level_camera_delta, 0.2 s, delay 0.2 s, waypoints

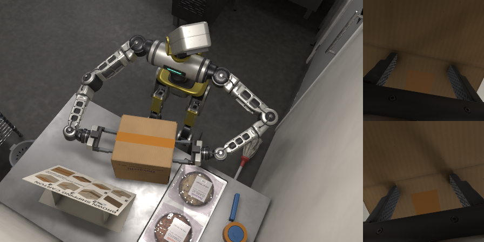R -213 1405 559, 98 14 -14, 12 12 99, 88. L 78 1408 521, -99 14 10, -12 -11 -99, 89. Base. Camera 1562, 7 90 44, 100 -7 0

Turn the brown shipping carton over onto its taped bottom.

R499461506437501497501 L480459495440510522499 B500500500
